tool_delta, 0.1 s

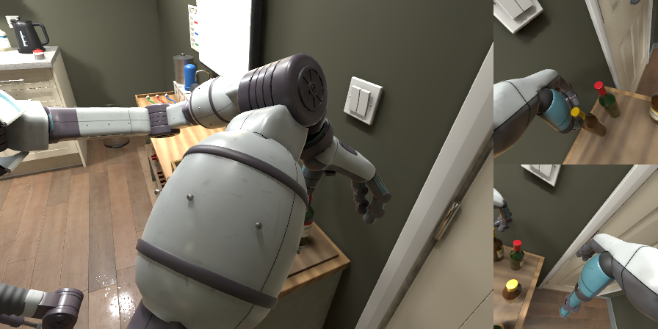R 158 329 363, 0 100 0, 99 0 17, 119, tips 21 -13 152, 30 130 154, 6 130 155. L 162 429 654, 5 100 -1, -98 5 18, 29, tips 21 -33 153, 30 -83 155, 6 -82 154. Base. Camera 1397, 2 54 84, 100 -4 0

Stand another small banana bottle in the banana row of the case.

R500500500 L500501509500500500493t500498500i500505500m500505500 B500500500
